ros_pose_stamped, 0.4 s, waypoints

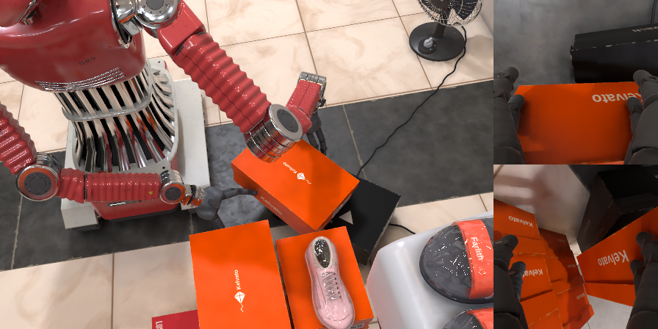R 376 326 168, 18 71 -68, -82 49 30, 126, tips 18 -74 147, 18 77 145, -18 77 145, -18 -74 147. L 172 541 192, 9 -14 -99, 76 65 -2, 126, tips 18 74 147, 18 -73 147, -18 -74 146, -18 75 146. Camera 1010 385 1432, -54 -1 -84, 13 99 -10
right_pose: {position: {x: 0.3763, y: 0.3257, z: 0.1676}, orientation: {x: -0.398, y: 0.825, z: 0.309, w: 0.258}}
right_gripper: {position: 0.1261}
right_thumb: {thumb_x: 0.0184, thumb_y: -0.0741, thumb_z: 0.1466}
right_index: {index_x: 0.0184, index_y: 0.0765, index_z: 0.1453}
right_middle: {middle_x: -0.0184, middle_y: 0.0766, middle_z: 0.1450}
right_ring: {ring_x: -0.0184, ring_y: -0.0737, ring_z: 0.1467}
left_pose: {position: {x: 0.1725, y: 0.5409, z: 0.1917}, orientation: {x: 0.417, y: 0.905, z: -0.044, w: 0.071}}
left_gripper: {position: 0.1261}
left_thumb: {thumb_x: 0.0184, thumb_y: 0.0741, thumb_z: 0.1466}
left_index: {index_x: 0.0184, index_y: -0.0735, index_z: 0.1467}
left_middle: {middle_x: -0.0184, middle_y: -0.0736, middle_z: 0.1464}
left_ring: {ring_x: -0.0184, ring_y: 0.0748, ring_z: 0.1461}

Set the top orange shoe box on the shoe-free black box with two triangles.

right_pose: {position: {x: 0.3653, y: 0.3370, z: 0.1636}, orientation: {x: -0.399, y: 0.821, z: 0.315, w: 0.258}}
right_thumb: {thumb_x: 0.0184, thumb_y: -0.0738, thumb_z: 0.1467}
right_index: {index_x: 0.0184, index_y: 0.0855, index_z: 0.1413}
right_middle: {middle_x: -0.0184, middle_y: 0.1012, middle_z: 0.1305}
right_ring: {ring_x: -0.0184, ring_y: -0.0736, ring_z: 0.1467}
left_pose: {position: {x: 0.1825, y: 0.5351, z: 0.1805}, orientation: {x: 0.411, y: 0.907, z: -0.040, w: 0.084}}
left_thumb: {thumb_x: 0.0184, thumb_y: 0.0740, thumb_z: 0.1466}
left_index: {index_x: 0.0184, index_y: -0.0738, index_z: 0.1466}
left_middle: {middle_x: -0.0184, middle_y: -0.0663, middle_z: 0.1488}
left_ring: {ring_x: -0.0184, ring_y: 0.0753, ring_z: 0.1462}
